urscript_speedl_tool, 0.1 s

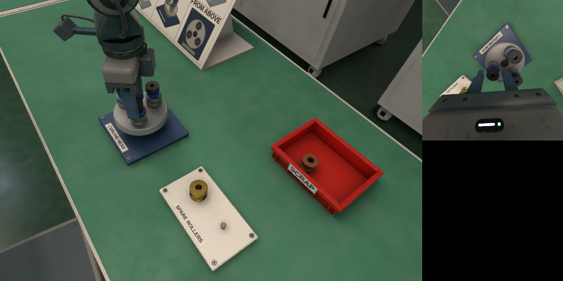R -122 411 402, 0 100 -1, 2 1 100, 41. Base. Camera 528, 4 79 61, 100 -5 0

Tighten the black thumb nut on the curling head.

speedl(in_tool([0.000, 0.000, 0.000, 0.00, 0.00, 0.00]), a=5)
rq_move(168)
set_base([0.000, 0.000, 0.00])
